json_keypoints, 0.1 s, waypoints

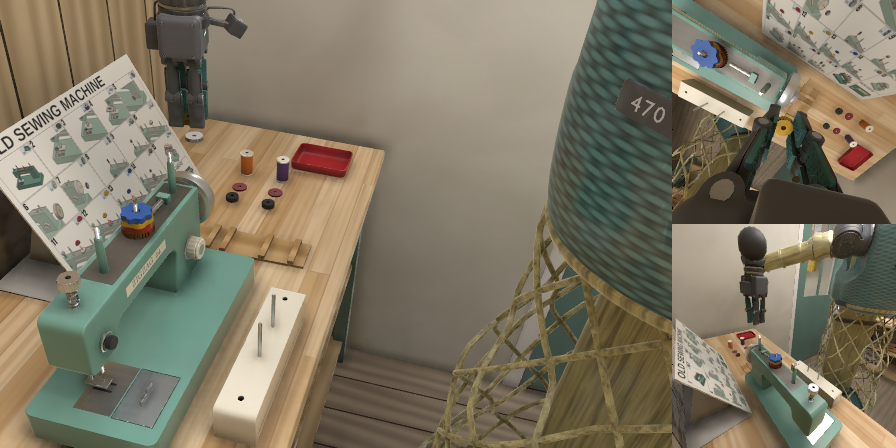R 434 -539 307, 1 1 -100, -43 -90 -1, 21. Base. Camera 634 266 694, -41 -70 -58, -89 45 9
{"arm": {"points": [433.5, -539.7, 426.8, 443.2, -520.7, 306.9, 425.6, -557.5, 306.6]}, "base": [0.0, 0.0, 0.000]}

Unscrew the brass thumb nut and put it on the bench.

{"arm": {"points": [404.8, -567.1, 424.2, 414.9, -554.8, 304.2, 395.0, -579.7, 304.2]}, "base": [0.1, 0.0, -0.001]}
